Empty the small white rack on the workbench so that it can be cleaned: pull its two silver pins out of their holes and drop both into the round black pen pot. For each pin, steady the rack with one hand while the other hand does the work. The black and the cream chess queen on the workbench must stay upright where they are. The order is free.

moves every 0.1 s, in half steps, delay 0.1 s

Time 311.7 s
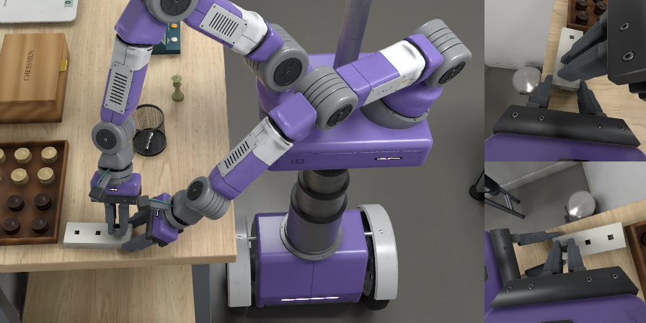C553 R443802426497590457400500507013e471686481 L447808427426567501501500600049e546730458

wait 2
R500492500
R500482500
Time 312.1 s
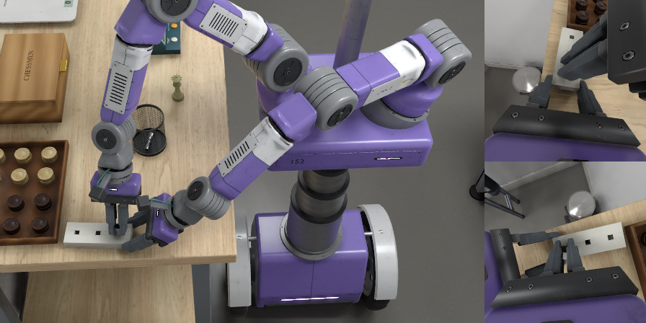C553 R443802426497590457400500507012e471686481 L447808427426567501501500600049e546730458

R502468501
R501456503
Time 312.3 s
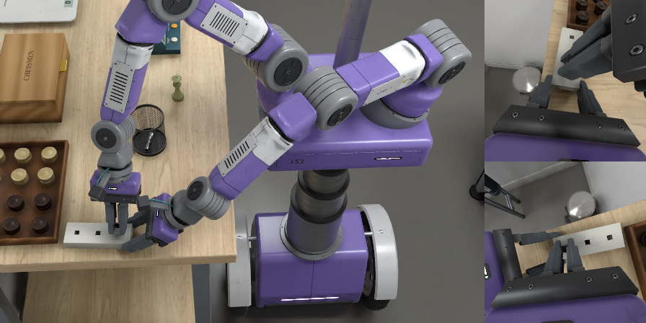C553 R443800426497590457400500507012e473685481 L447808427426567501501500600049e546730458

R502444510
R501440516
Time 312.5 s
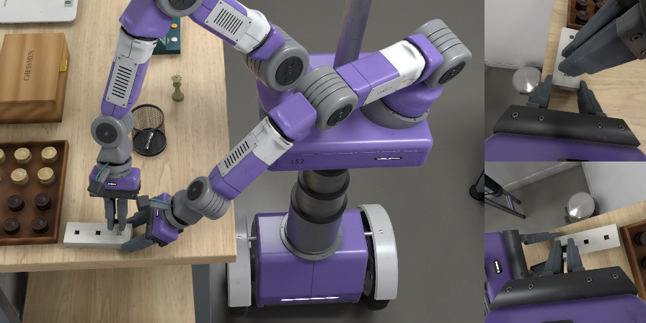C553 R443796426497590457400500507012e476682482 L447808427426567501501500600049e546730458

R500460513
R499486506
